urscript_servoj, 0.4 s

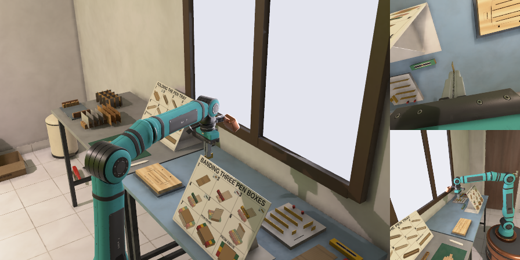R joints -33 0 94 -1 86 19, 562 327 217, 1 -1 -100, -25 97 -1, 1. Base. Camera -23 -1205 1115, 29 85 -43, 94 -34 -2
servoj([-0.5812, -0.0005, 1.6380, -0.0092, 1.5001, 0.3322])
rq_move(253)
set_base([0.000, 0.000, 0.0000])

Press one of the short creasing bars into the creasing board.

servoj([-0.7514, -0.0226, 1.7313, -0.0014, 1.4296, 0.5022])
rq_move(255)
set_base([0.000, 0.000, -0.0006])
